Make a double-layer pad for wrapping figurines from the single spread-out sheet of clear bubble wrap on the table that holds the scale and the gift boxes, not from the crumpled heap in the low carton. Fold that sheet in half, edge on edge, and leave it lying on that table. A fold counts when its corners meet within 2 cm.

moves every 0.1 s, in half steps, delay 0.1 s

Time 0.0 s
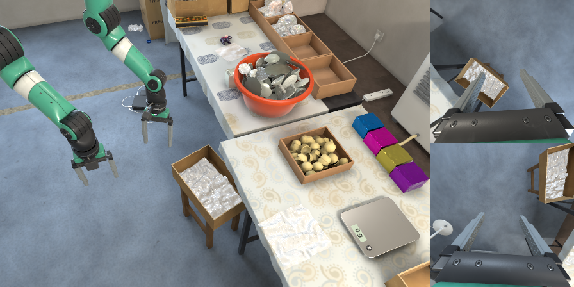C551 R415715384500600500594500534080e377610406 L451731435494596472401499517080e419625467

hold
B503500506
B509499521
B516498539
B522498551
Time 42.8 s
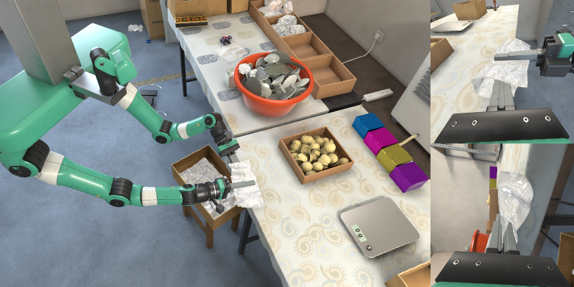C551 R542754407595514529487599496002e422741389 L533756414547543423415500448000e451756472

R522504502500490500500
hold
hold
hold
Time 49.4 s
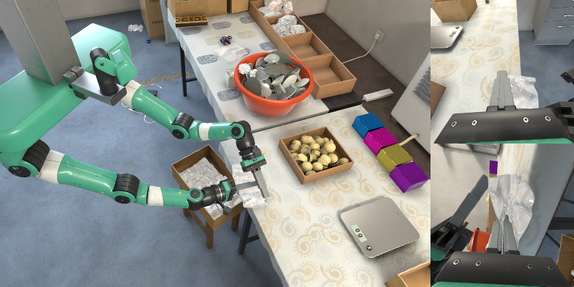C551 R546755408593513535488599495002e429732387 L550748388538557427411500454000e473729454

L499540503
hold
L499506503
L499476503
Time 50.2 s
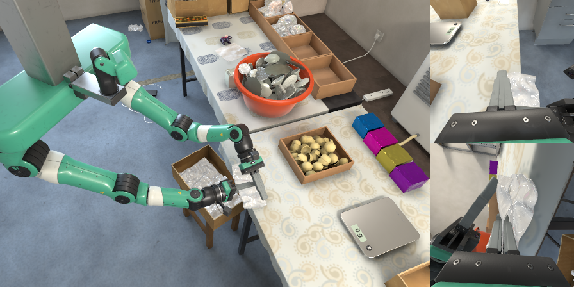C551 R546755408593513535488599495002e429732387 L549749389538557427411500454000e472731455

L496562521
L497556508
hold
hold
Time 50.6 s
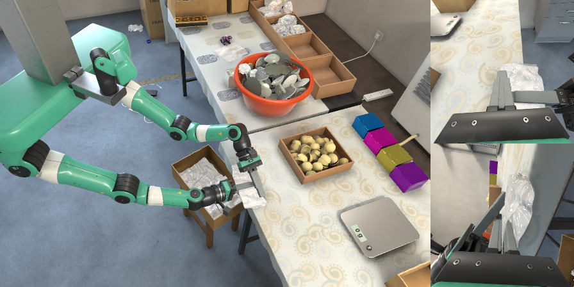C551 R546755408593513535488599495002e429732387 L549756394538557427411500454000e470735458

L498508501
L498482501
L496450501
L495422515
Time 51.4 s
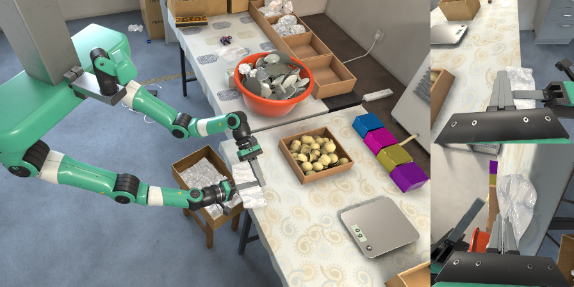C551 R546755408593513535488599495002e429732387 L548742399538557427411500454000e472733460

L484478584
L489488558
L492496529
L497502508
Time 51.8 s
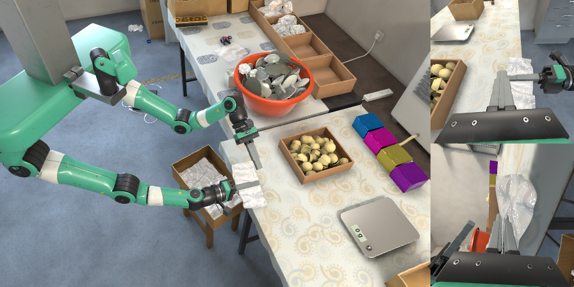C551 R546755408593513535488599495002e429732387 L545737413538557427411500454000e472735467

hold
hold
L499538498500496500500
L498576494500492500500
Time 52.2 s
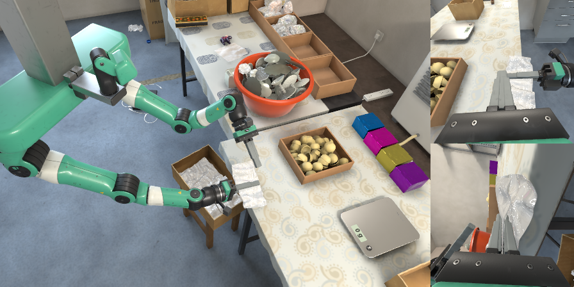C551 R546755408593513535488599495002e429732387 L545737414538557427411500454000e472735468

L496606495
L497604497
L500574500
R500504500
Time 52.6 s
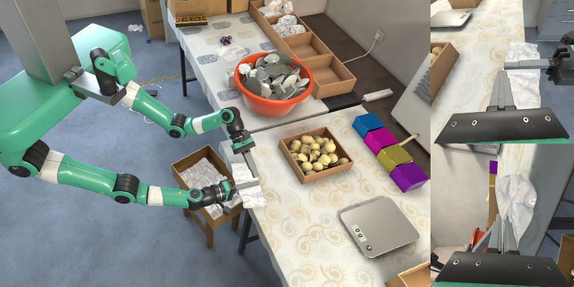C551 R546755408593513535488599495002e429732387 L544754413540557429413500451000e466742468

hold
L497504503
L497476503
L496446506
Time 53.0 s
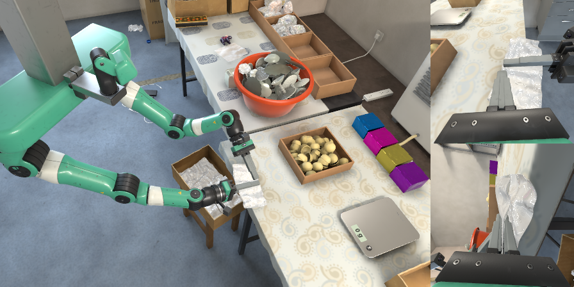C551 R546755408593513535488599495002e429731387 L544756413541557428413500451000e465744468

L491440525
L485466543
L486524540
L492566523
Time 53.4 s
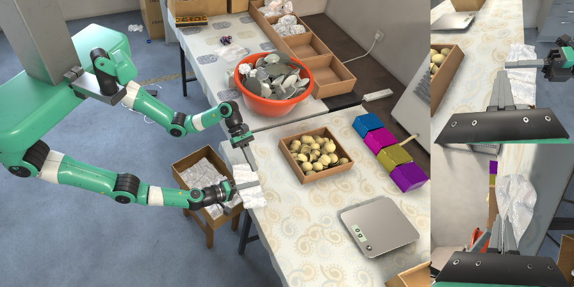C551 R546755408593513535488599495002e429731387 L543748418541557429413500451000e467742470

L499564507
hold
hold
L498504501
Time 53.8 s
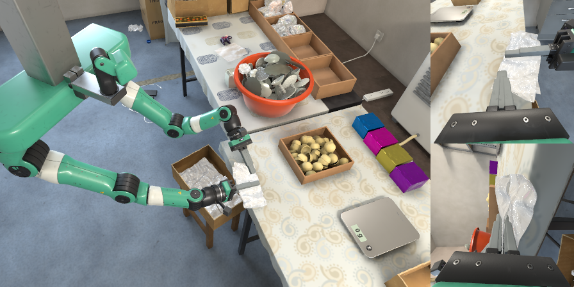C551 R546755408593513535488599495002e429731387 L542756420541557428413500451000e463746472

L498470501
L500438504
L494438524
L490472545
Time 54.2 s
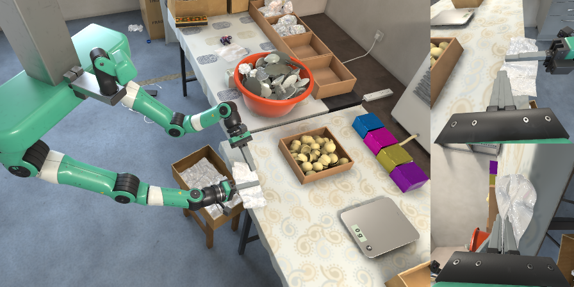C551 R546755408593513535488599495002e429731387 L542749420541557429413500451000e465744471

L488530541
L493566525
L497562508
L499534503
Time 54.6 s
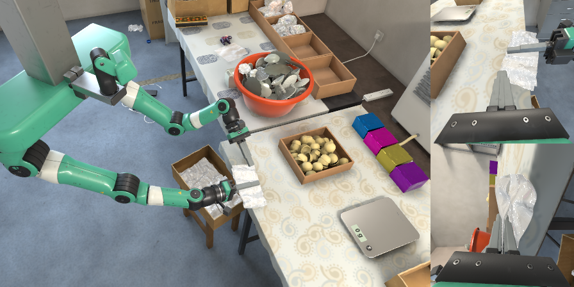C551 R546755408593513535488599495002e429731387 L541754426540557429413500451000e463746475

hold
hold
L498508501
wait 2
L500478500
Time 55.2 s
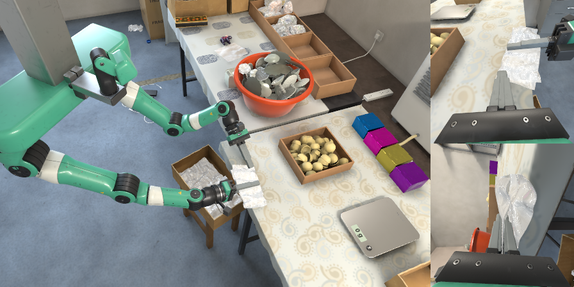C551 R546755408593513535488599495002e429731387 L541756426541556428413500451000e462747475

L502448499
L510422494
L516422491
L512446493
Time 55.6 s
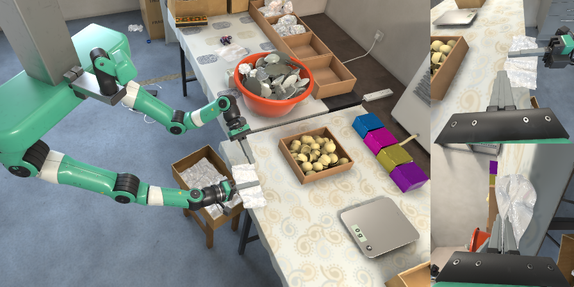C551 R546755408593513535488599495002e429731387 L542747426541557429413500451000e465744475

hold
hold
L500500500
hold
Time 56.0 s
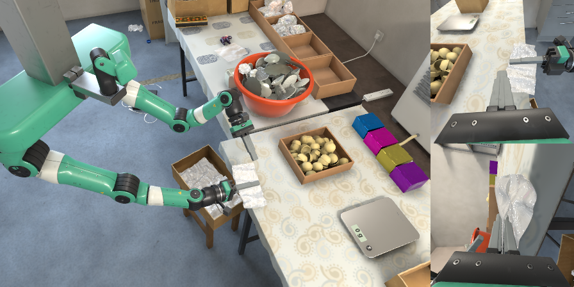C551 R546755408593513535488599495002e429731387 L543742425540557429413500451000e469740474

L501504493
L504520462
L505544431
L505572438
R498502501501500502512 L502588467
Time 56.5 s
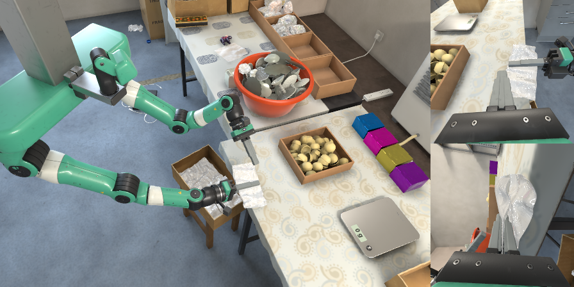C551 R546755408593513534488599495002e429731387 L544745420540557429413500451000e468740471

R496494501500502500500 L500570494
R496486501501502497500
R491494499
R486494497 L496510501
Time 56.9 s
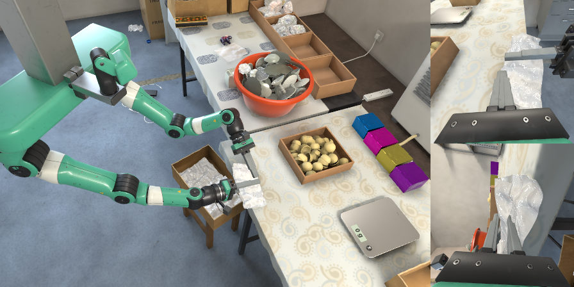C551 R546753408593513534488599496014e428733387 L545756415540557428413500451000e465744469

R463492489
R439494481
R416494473500502500500
R408494470
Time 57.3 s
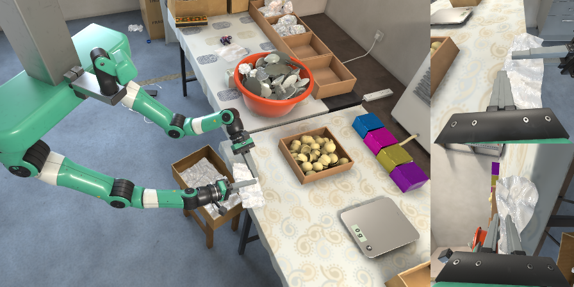C551 R541752406593512534488599496014e422742387 L545756415541556428413500451000e465744469

R406492471
R406492471
R412490468499498503500 L498490501
R420488461497494510500 L497462499
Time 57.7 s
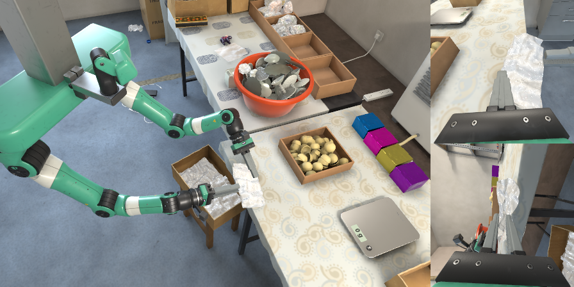C551 R525751400594513532488599496014e407755385 L545756415541556428413500451000e465744470

R428484453495494515500 L504454479
R434480449494492517500 L518470452
R452484461494494513500 L517512450
R474492478497496508500 L510546470
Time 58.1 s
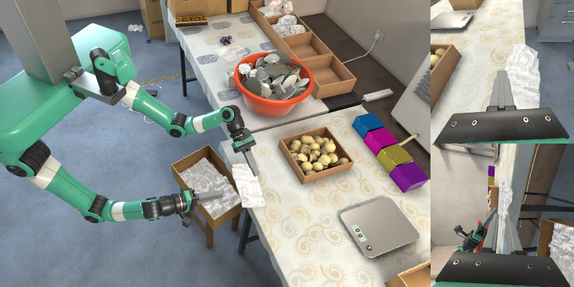C551 R511748392592520534481598493014e399759382 L545750412540557429413500451000e468741467

L501550493
hold
hold
R500500500
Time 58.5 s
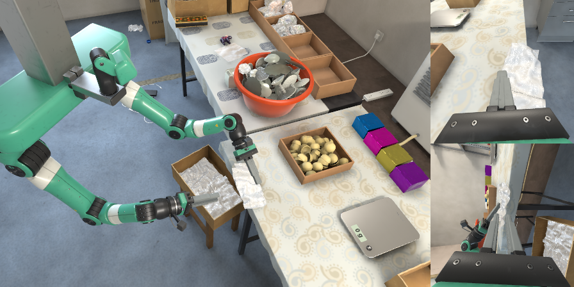C551 R508747389590524535477597491014e399759380 L547756408540557428413500451000e467741466

L499492503
L499466503
L502458482
L506470455
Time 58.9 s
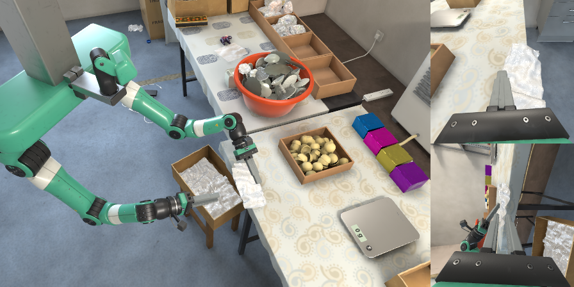C551 R507747389590524536478597491014e399759380 L547754408540557429413500451000e467741466

L506508450
L504542468
L501548491
hold
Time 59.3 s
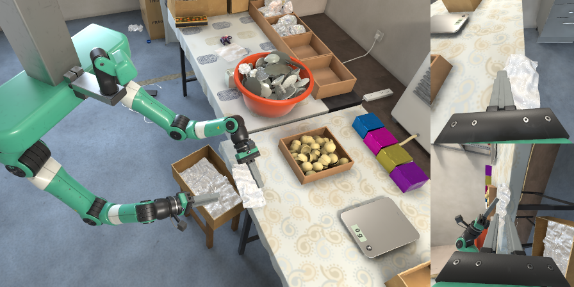C551 R508747389590524536478597491014e399759380 L548753401540557429413500451000e469738462

hold
hold
L498492501
L499464503
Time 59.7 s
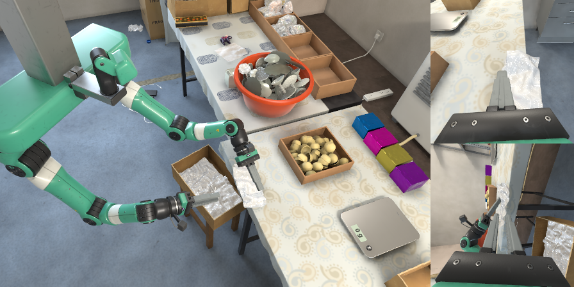C551 R508747389590524536478597491014e399759380 L548756401541556428413500451000e468739462

L500442515
L503436535
L503448557
L498462572
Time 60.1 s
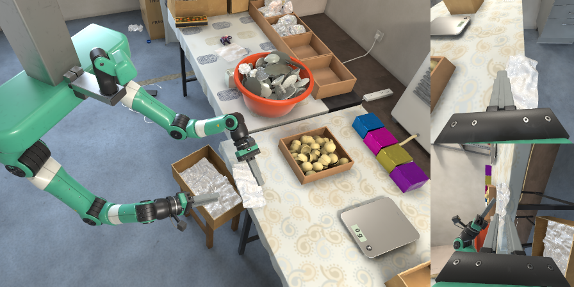C551 R508747389590524536478597491014e399759380 L548748404541557429413500451000e470737463

L495472579
L492480583
L495486562
L497494536
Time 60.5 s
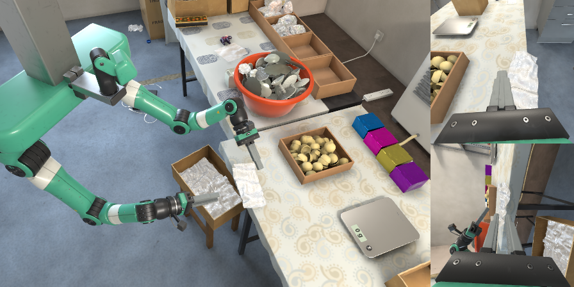C551 R508747389590524536478597491014e399759380 L547742417541557429413500451000e471737470

hold
hold
hold
hold
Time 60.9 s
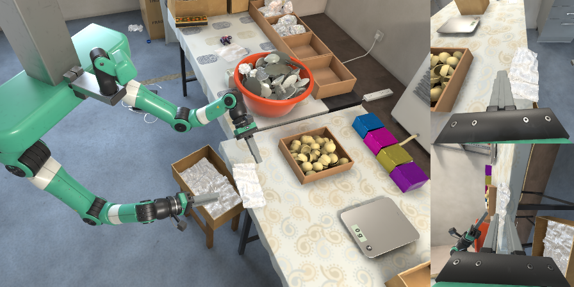C551 R508747389590524536478597491014e399759380 L547741422540557429413500451000e471737472

L490528491500496500500
L483556483500494500500
L480578482500494500500
L487580488500496500500
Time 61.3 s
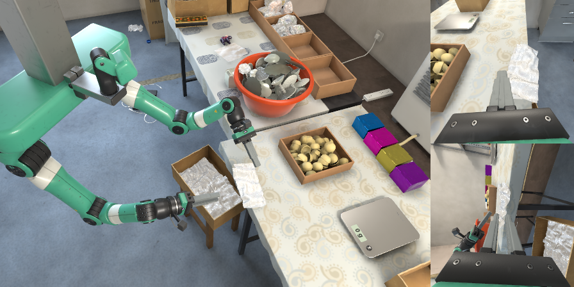C551 R508747389590524536478597491014e399759380 L545747420542557430414500449000e469740471

L493558494
L501532497
L514512499497498499500
L528508495497494499500
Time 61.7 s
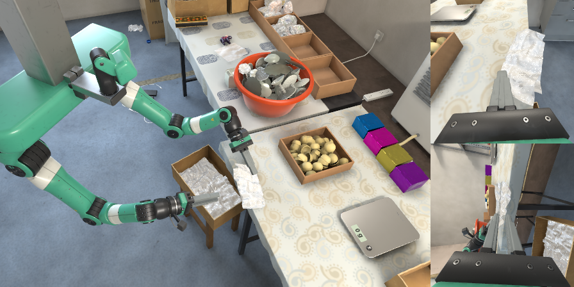C551 R508747389590524536478597491014e399759380 L544756419543557430415500448000e463746471

L548508479497490499500
L563508458497486499500
L563508436497484499500
L553508423499484498500
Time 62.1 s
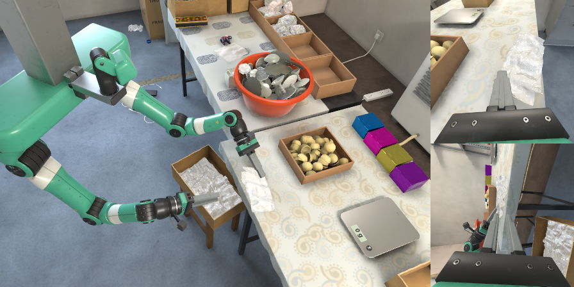C551 R508747389590524536478597491014e399759380 L553756414548554431418500443000e466742469

L541508415497484499500
L535508411497484497500
L533508409497484497500
L530508408497486497500
